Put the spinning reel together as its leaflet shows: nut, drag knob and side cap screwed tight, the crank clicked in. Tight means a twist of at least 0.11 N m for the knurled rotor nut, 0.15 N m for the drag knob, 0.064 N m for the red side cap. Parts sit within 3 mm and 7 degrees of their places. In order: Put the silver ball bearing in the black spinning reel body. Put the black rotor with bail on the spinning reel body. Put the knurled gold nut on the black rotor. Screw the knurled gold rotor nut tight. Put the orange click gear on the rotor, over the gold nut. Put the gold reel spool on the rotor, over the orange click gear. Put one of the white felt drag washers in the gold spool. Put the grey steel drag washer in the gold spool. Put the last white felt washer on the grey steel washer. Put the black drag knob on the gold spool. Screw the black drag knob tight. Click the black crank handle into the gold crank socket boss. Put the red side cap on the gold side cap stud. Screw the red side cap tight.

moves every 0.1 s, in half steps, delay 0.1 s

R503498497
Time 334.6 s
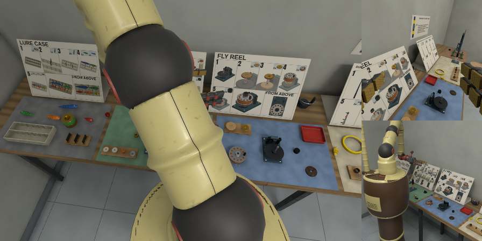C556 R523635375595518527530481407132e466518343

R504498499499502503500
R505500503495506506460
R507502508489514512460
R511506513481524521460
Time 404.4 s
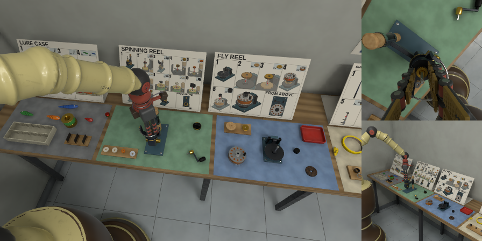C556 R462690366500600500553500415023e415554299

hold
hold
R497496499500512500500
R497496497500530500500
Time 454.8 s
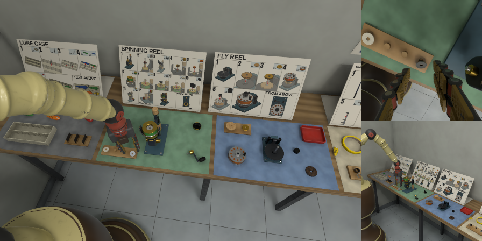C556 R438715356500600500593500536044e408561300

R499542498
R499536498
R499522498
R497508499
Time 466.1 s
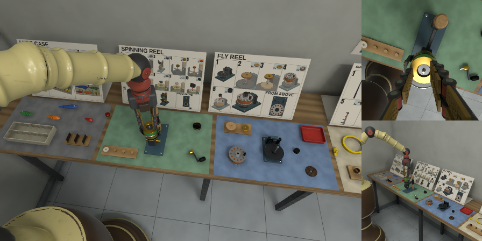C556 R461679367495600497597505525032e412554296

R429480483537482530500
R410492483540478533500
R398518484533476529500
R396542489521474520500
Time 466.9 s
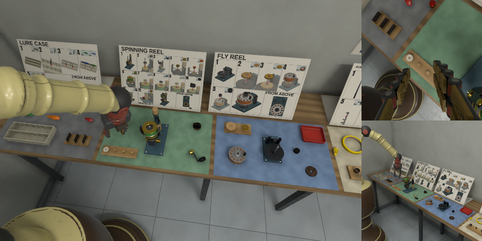C556 R425691362469594513578517560044e406552288

R420572494488464464500
R432568492493466465500
R449558493499474471500
R466546498502482480500
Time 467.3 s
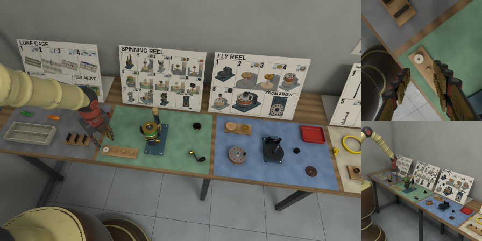C556 R409707361493600499564505577044e397555297

R482532497503490491500
R495518497
R499506498
R499500498500500500500
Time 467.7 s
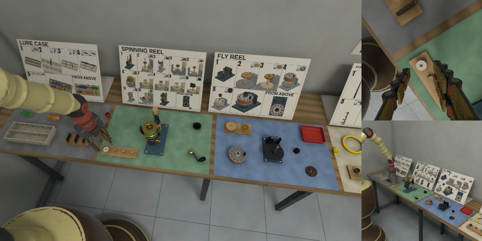C556 R406714361499600500559500581044e393558301

R499498498
hold
R499498498500500500492
R499504498
R499512498
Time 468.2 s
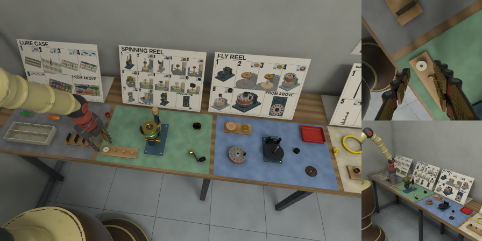C556 R406714361500600500559500581044e393558302

R501524497
R501532496
R499534496
R499530498
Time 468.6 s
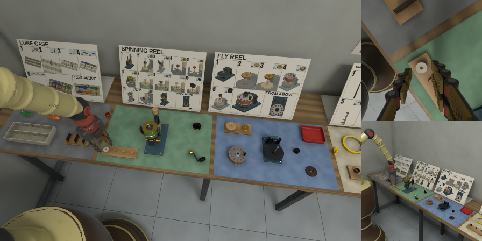C556 R406719361500600500559501581036e394561305

R499520498
R499512498
R499502498
hold
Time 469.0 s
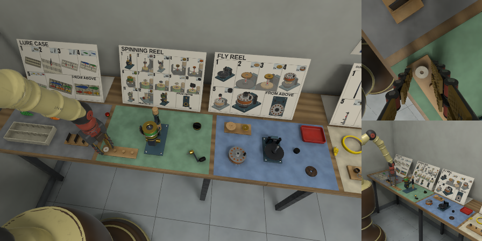C556 R406724361500600500559501581036e394564308

R499496498502502499479
hold
R499496498500500500500
hold
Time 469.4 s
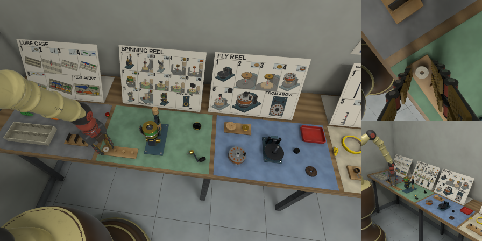C556 R406724361500600500559500580036e394564308

hold
hold
hold
hold
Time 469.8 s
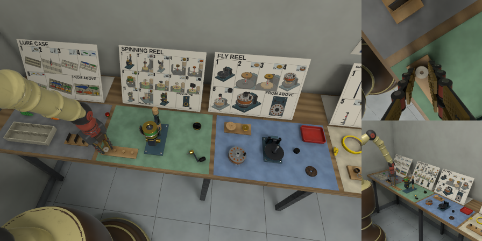C556 R406724361500600500559500581023e394564308

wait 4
R500488500
R502478499501500502500
R510462497500504506500
R519450494499506515500
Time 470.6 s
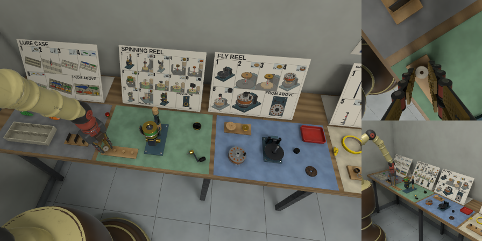C556 R406722361499600500559500581023e394563307

R532438496502510527500
R544430499507514535500
R556426497519518540500
R564422496531522538500
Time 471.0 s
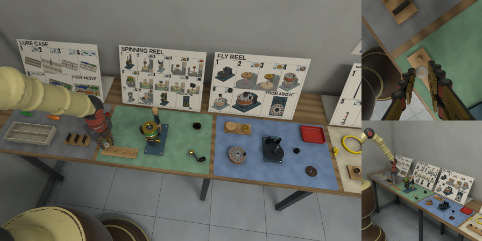C556 R412711361483598503564509576023e401558299

R572418494539526529500
R577412492542526520500
R582410494536524507500
R587412497524520496500
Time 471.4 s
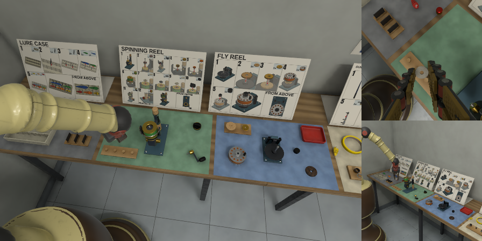C556 R427694360465588533575505566023e407554283

R593422502505512488500
R594438505486506483500
R591460509464504478500
R585478510452506474500
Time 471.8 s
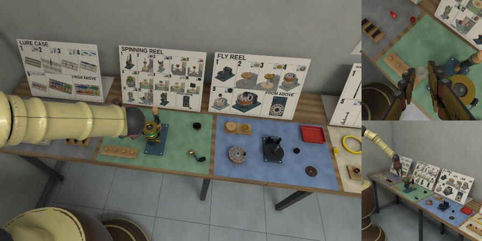C556 R446678360473587542581497559023e407550276

R571492511448508470500
R556500509453510471500
R535502505467508475500
R520500502479506481500
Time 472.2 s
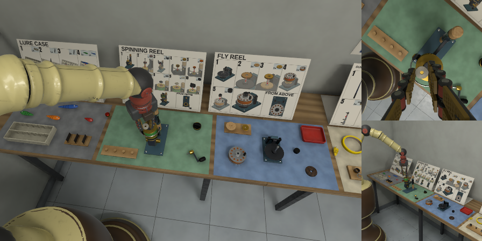C556 R461676363491599510583502555023e411550287

R508498498491504490500
hold
R499498498
hold
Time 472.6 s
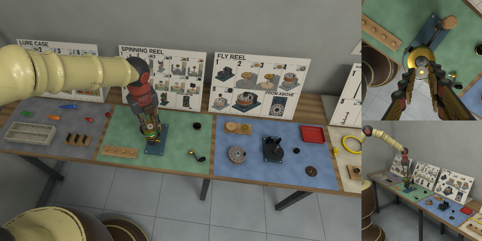C556 R464677363499600501585500553023e411551291

hold
hold
R493500504
R489506510
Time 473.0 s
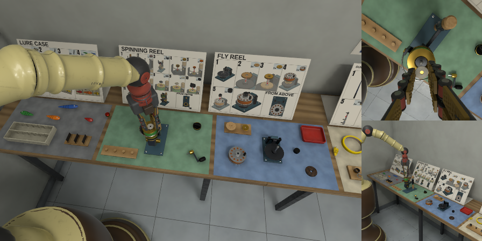C556 R464677364499600501585500553023e411551291

R489510512
R490508509499500498500
R495504504
R497500499500500500500
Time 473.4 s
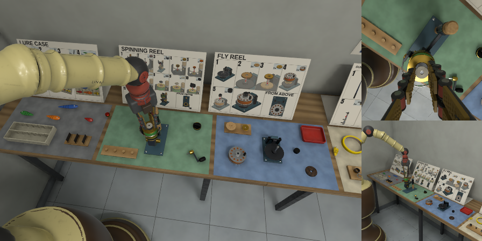C556 R462679366500600500585500553023e411552293

hold
hold
hold
hold
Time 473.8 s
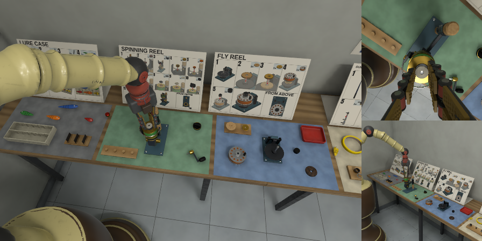C556 R462679366500600500585500553023e411552294

R497500499
R499502498
R499502498
R499500496
R499500496
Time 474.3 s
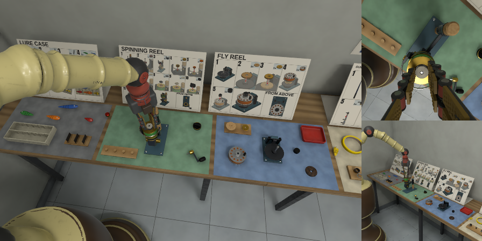C556 R462680366500600500585500553023e411553294

R499502496
R499502498
hold
hold
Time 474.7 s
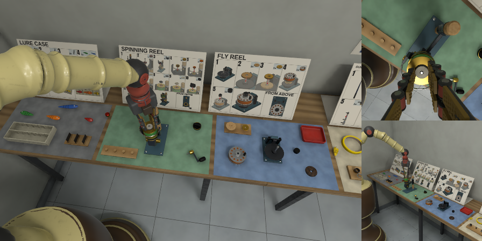C556 R462681366500600500585500553023e412553294

hold
R497496499500500500515
R497496499500500500508
hold
R499496496
hold
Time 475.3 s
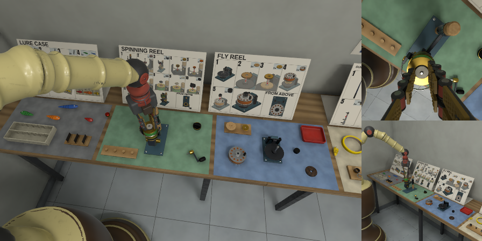C556 R462681366500600500585500553025e412553294

hold
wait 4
R499490498499496498500
R502484499497490497530
R508478506494476494500
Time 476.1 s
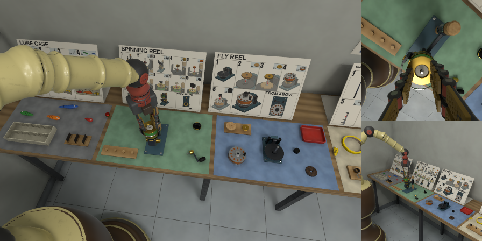C556 R462681366500600500585500553031e411553294

R514478510488458489500
R521480514481436485500
R527486519473418481500
R532496521467408483500
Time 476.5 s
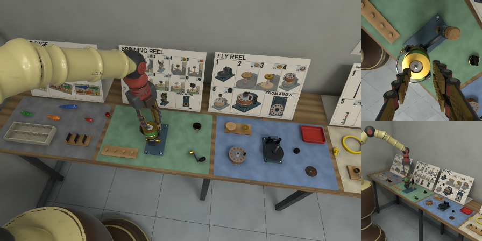C556 R466677368508599493565500576045e411554297

R535502522463402484500
R536506522463402489500
R536508522460402492500
R536512522457402497500
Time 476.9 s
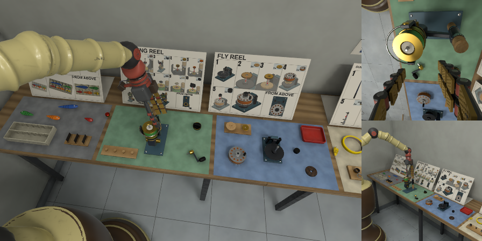C556 R473678374528594481503519598061e411558306

R536518522454404502500
R538524521452406509500
R540528521452406513500
R542530520452408520500
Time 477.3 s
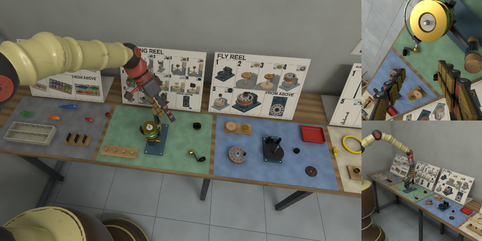C556 R481682379541588476441546566061e413564315

R540532519454410525500
R540532519457414531500
R538532519460416534500
R539528517465418536500
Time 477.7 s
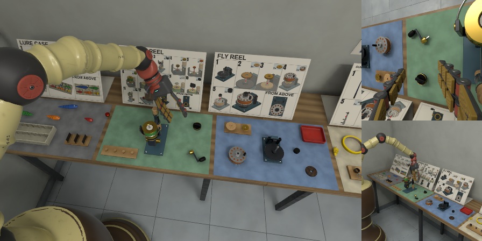C556 R490690383541587474409542499061e419572322

R537526516471420539500
R537524516477422541500
R536524514484422541500
R536524514489422539500
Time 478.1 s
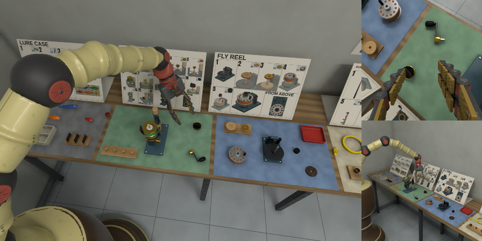C556 R498696387530592475420510441061e428579326

R533524512495420537500
R531524511503420537500
R533522510509420533500
R530524509513422527500
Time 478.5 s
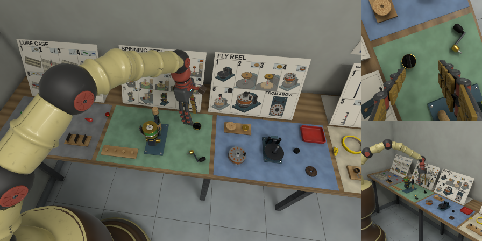C556 R505703391515597484465490407061e438586326

R526528508516430522500
R518530505514446517500
R514528504512462511500
R505522503506478506500
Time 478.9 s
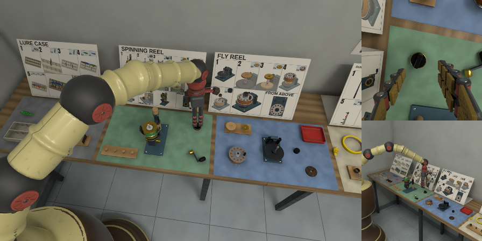C556 R511709393502600497515497401061e447591324

R501514497503492501500
R499506496
hold
hold
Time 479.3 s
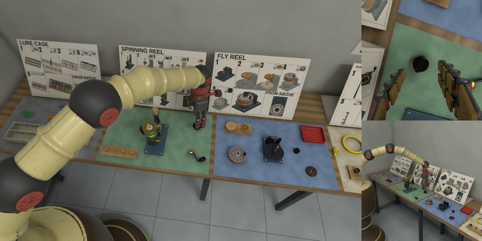C556 R512713393500600500524500403061e449594324

R498504501500500500494
R498516501
R499532503
R501538502502500499504
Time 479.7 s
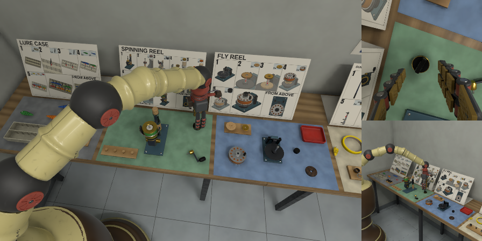C556 R512715393500600500524500403061e449596324

R501540502
R499534498
R497524499
R497514499
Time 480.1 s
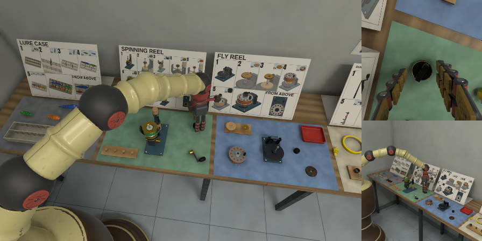C556 R513724394500600500524500403055e451601326

hold
R499498496
R499496496500500500475
hold
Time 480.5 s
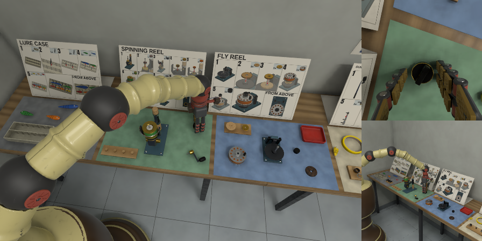C556 R513726394500600500524500403055e451602326

hold
hold
hold
hold
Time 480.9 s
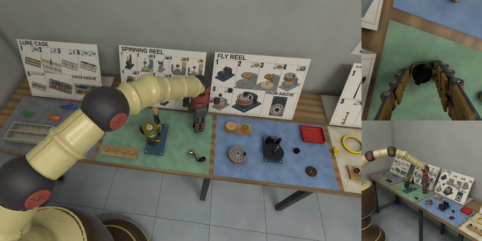C556 R513726394500600500524500403043e451602326

hold
hold
hold
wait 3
R497486499
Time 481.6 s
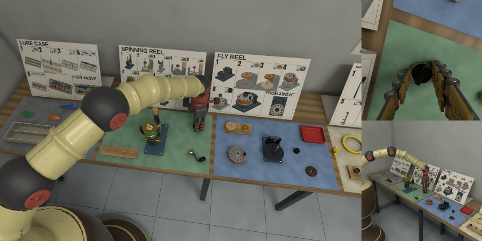C556 R513726394500600500524500403039e451602326

R495474497499500498500
R490456495493502492500
R480442490485502486500
R467426488475502474500
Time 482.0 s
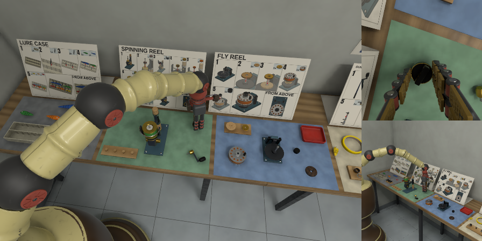C556 R511721394503600497523497403039e449599326

R455414483470502466500
R442412477471498455500
R436412472473494450500
R428416464480488450500
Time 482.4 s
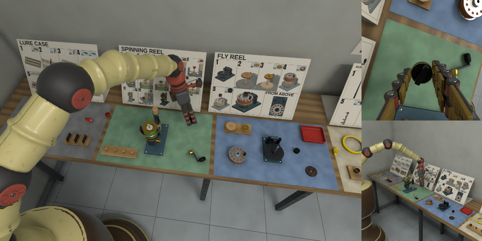C556 R502704390529593479520473406039e435586328

R424416461486484456500
R418416453490482470500
R413416450495482485500
R409424445498484507500
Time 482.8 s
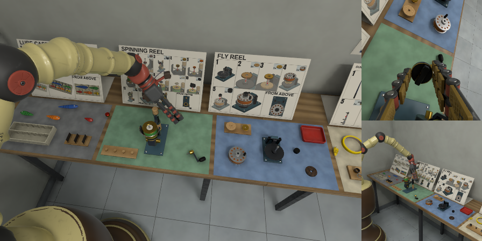C556 R486687382556580478522460411039e415569322

R408434442501488529500
R413452440505490553500
R419468444511490568500
R432486453518490568500
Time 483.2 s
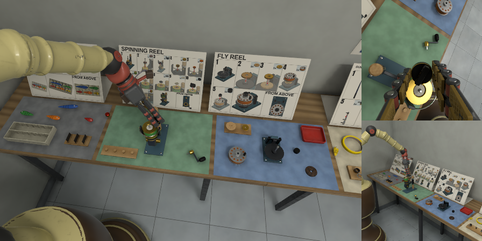C556 R467676370537591485539470413039e405553304

R447494465521490558500
R463498476517492541500
R477498486512494525500
R487498492506496513500
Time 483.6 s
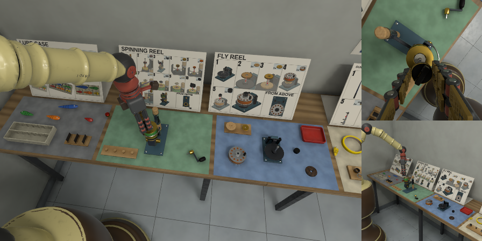C556 R458675363503600498550497414039e407546292

hold
hold
hold
R505498503
R513500506
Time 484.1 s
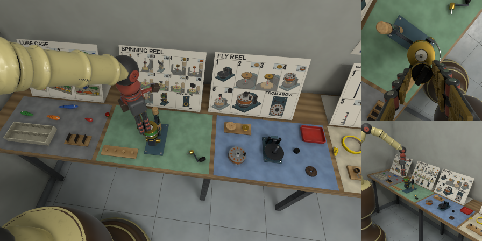C556 R457675363500600500551500414039e408546290

R520504510
R523506514
R518506511
R510504505
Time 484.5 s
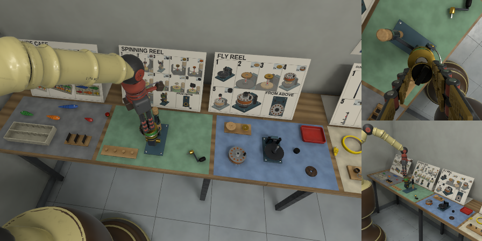C556 R461677365500600500551500414039e411548293

hold
hold
hold
hold
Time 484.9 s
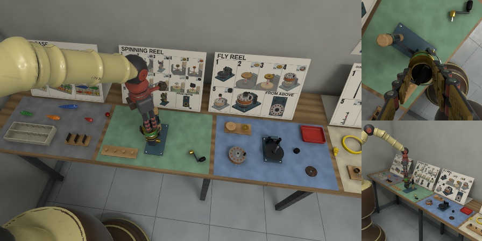C556 R462677366500600500551500414039e412549294

R499498498
R499500498
R499500498
R499502496
